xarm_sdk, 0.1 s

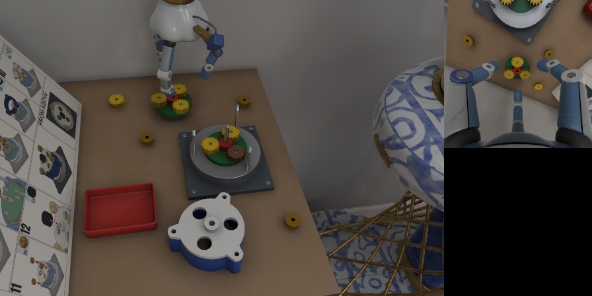R 530 -163 114, 1 -1 -100, 100 3 1, 72, tips 0 -43 147, 38 22 147, -38 22 147. Base. Camera 568 404 565, -14 -64 -75, -99 16 5
arm.set_servo_cartesian([529.9, -162.9, 114.4, 179.7, 0.3, 91.7])
arm.set_gripper_position(429)
arm.move_thumb(0.0, -42.9, 146.7)
arm.move_index(38.4, 22.3, 146.8)
arm.move_middle(-38.3, 22.1, 146.9)
base.move(0.0, 0.0, 0.0)

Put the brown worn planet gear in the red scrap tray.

arm.set_servo_cartesian([507.4, -122.7, 126.1, 180.1, 0.1, 91.6])
arm.set_gripper_position(386)
arm.move_thumb(0.0, -41.9, 146.7)
arm.move_index(36.4, 21.3, 146.8)
arm.move_middle(-36.3, 21.1, 146.9)
base.move(0.1, -0.1, 0.0)
